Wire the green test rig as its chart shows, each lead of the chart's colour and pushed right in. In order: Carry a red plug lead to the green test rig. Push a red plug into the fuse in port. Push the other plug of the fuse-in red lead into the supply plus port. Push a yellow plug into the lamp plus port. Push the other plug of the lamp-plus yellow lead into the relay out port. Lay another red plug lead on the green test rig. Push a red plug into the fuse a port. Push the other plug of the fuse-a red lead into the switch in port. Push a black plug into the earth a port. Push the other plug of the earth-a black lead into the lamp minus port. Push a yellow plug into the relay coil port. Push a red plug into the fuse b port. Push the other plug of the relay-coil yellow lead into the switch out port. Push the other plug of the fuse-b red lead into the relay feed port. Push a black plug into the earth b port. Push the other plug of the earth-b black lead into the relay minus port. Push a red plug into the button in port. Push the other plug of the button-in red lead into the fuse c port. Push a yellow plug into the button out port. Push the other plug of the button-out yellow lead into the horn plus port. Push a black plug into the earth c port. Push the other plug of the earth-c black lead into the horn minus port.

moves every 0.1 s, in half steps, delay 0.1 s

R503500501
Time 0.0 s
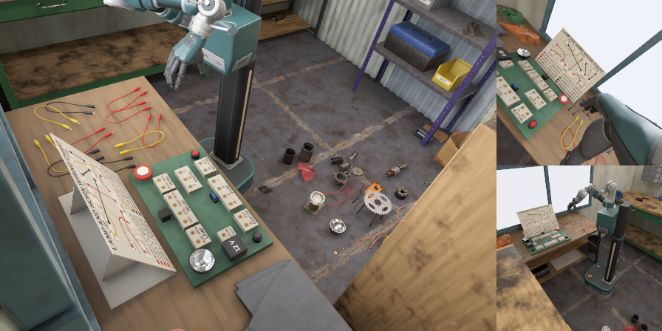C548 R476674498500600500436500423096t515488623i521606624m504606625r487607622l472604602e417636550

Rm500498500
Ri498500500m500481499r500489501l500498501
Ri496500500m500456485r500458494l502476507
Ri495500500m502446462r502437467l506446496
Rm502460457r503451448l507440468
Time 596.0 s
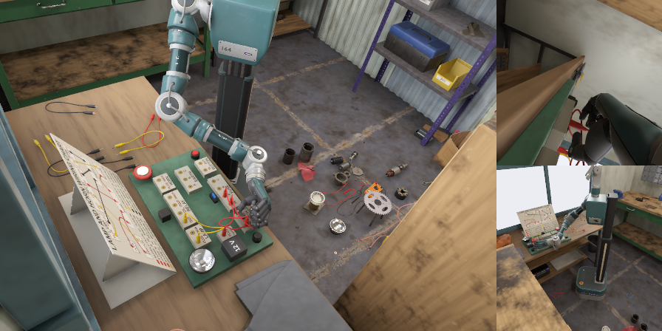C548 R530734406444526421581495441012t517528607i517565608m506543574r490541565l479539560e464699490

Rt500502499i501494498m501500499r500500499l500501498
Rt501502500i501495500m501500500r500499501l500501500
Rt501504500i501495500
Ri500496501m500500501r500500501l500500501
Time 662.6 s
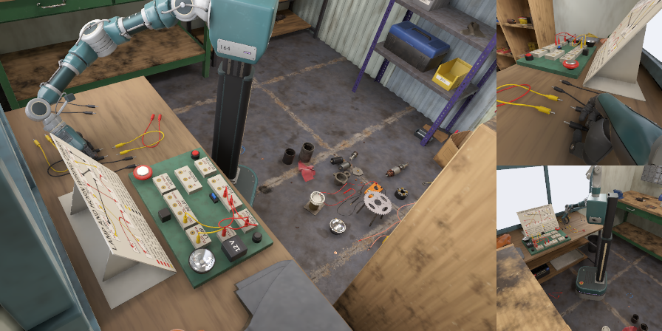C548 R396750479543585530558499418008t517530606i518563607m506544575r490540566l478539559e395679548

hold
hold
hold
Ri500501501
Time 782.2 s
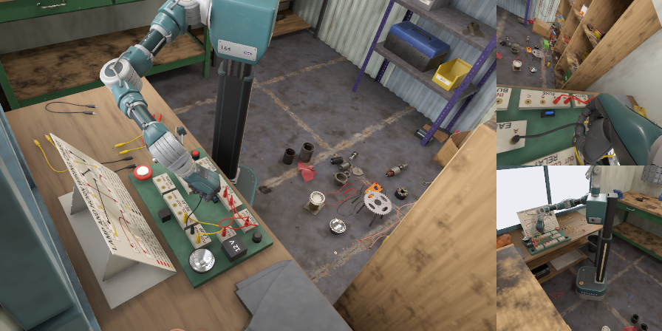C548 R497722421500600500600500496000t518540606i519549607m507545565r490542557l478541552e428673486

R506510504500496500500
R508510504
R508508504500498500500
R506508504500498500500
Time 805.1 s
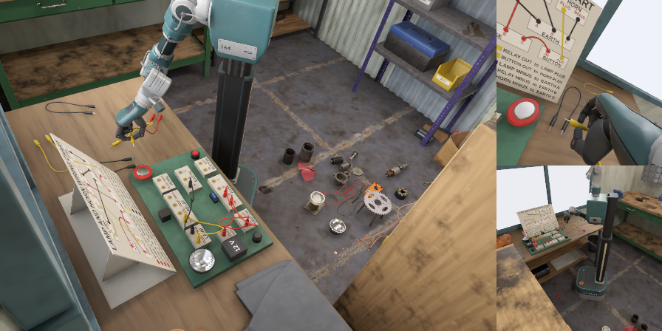C548 R431728477505599488409500458001t518535606i519557608m507545564r490543557l478542552e436716568

R522492490502464499500
R525492492503464501500
R527492491501464502500
R528492488501462502500
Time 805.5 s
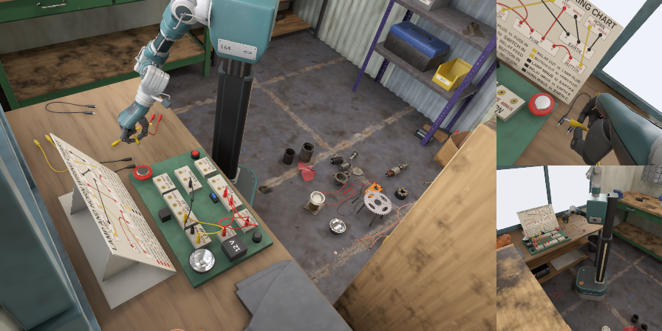C548 R435727475507599492424500435001t518535606i519557608m507545564r490543557l478542552e431713569

R530494488500462500500
R529492486502464499500e466482493
R532492487503464501500
R536490488501466502500
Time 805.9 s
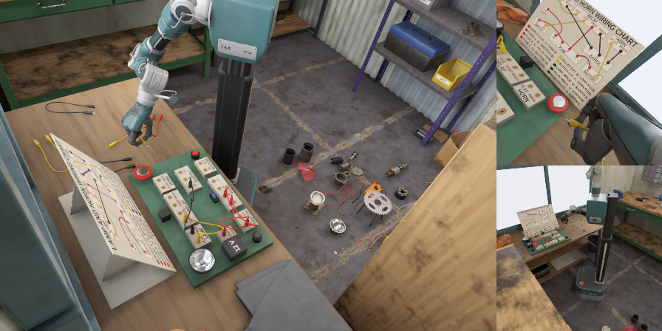C548 R441726473508600495444500417001t518535606i519557608m507545564r490543557l478542552e425710568

R541490490501468504500
R547486490501472504500t501503499
R557486493502474506500
R568486496500476506500
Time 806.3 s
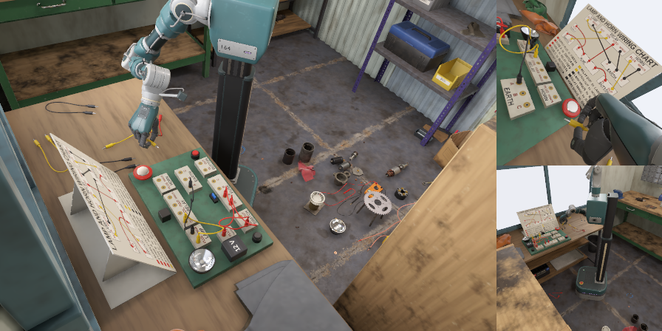C548 R449724470506600498464500407001t518535606i519557608m507545564r490543557l478542552e421708563

R578486499500476506500
R580484500502476506500
R578482501503476508500
R580484500501476508500t500505498i500495497
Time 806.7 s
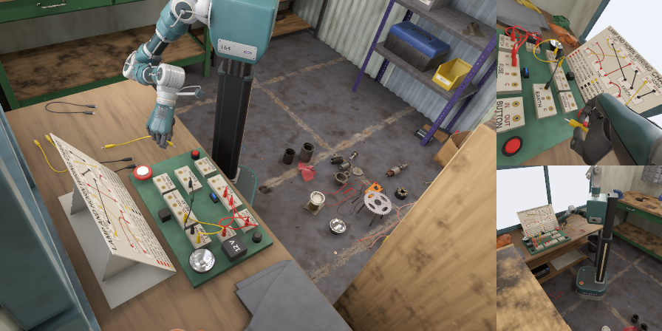C548 R463721470502600499480500402001t519535606i519557608m507545564r490543557l478542552e425712554

R582488499501478508500
R580490498501484510500m500500499r500500499l501500499
R576490495502490512500t501505498i501495497
R575490491503496514500t501504498
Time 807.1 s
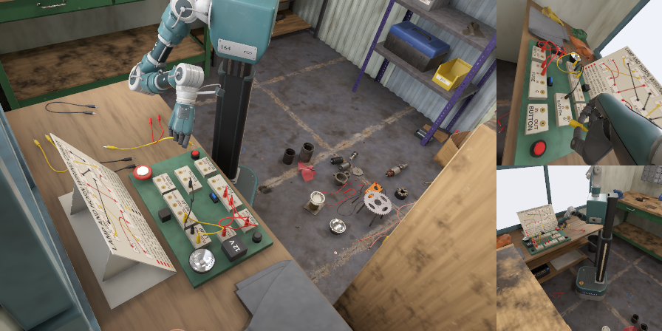C548 R479718469496600500495500400001t518535606i519556608m507545564r490543557l478542552e433715542

R573490490501498515500t501505498
R568492489501500515500t501506497i501494496
R560492490501500515500t501507497i502493496
R547492490499500511500t501508497e569512479
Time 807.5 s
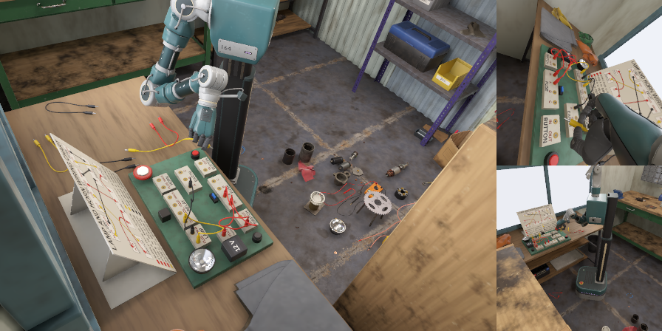C548 R493717467485599501497500400000t518535606i519556608m507545563r490543556l478542551e446718528

R532496493500500506500t501507497i501493496e576520512
R517500501t501504498i500495497
Rt500503499i500496498e520506510
Rm500500501l500500501
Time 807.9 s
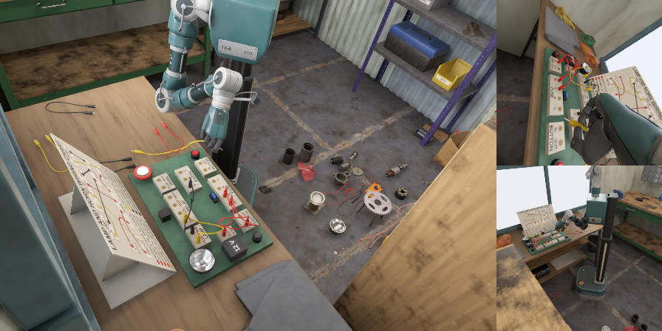C548 R500716466480598501497501400000t519535606i519556608m507545563r490543556l478542551e459720527

Rr500500501
hold
R503498501499500503500
hold
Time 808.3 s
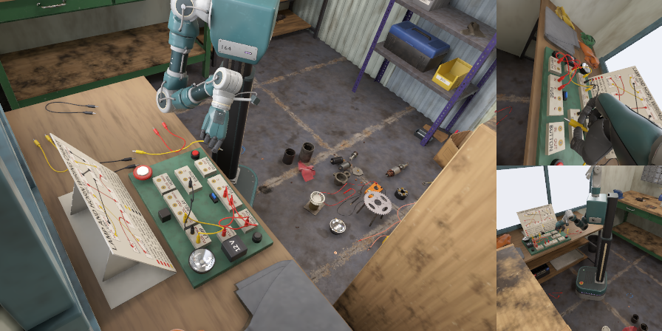C548 R500716465480598501497501400001t518535607i519556608m507545564r490543557l478542552e459721527

R503500501
R502500499
R506496494501500502500e513500494
R511492483499500504500e527498487
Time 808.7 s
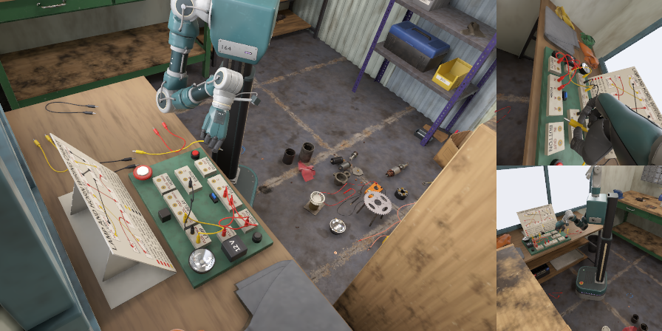C548 R500716465479598501497500400001t518535607i519556608m507545564r490543557l478542552e459720527

R515488470499502509500e543498479
R517486458500502513500e552494472
R519486451501500515500
R519488451499500515500e536482458
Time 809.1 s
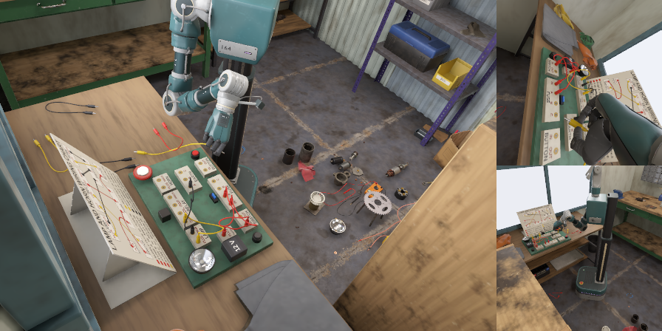C548 R502714459474597501496500400001t518535607i519556608m507545564r490543557l478542552e467720523

R515488452499502515500
R514486453500504513500
R513486451500504513500
R515490451500504513500i501497498m500499501r500499501l501499501
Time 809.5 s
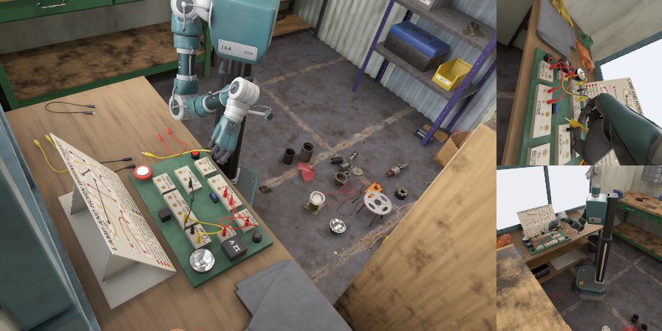C548 R505711448463593503494501400001t518535607i519556608m507545564r490543557l478542552e474715512

R515492451500504513500
R509494453499504511500e503470453
R504496461499504509500
R499498473498502507500e490478472
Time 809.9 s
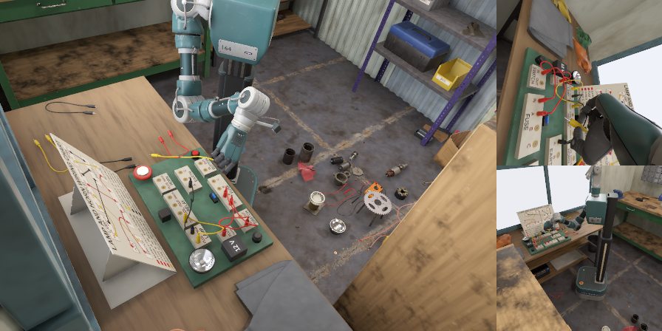C548 R507709439456590504492501400000t518535607i519556608m507544565r490542558l479541553e477710505

R502498489
hold
R501498502500500500500
R501498502
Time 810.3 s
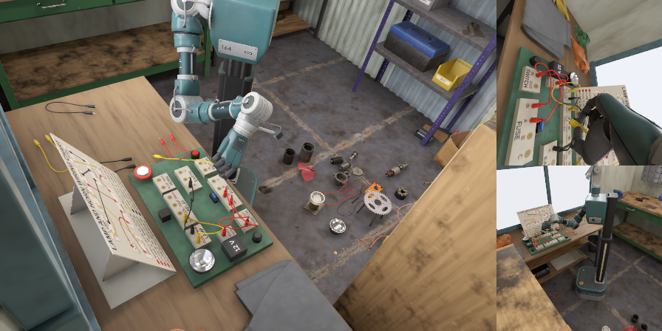C548 R506709435454588504491500400000t518535607i519556608m507544565r490542558l479541553e475708501

hold
hold
hold
hold
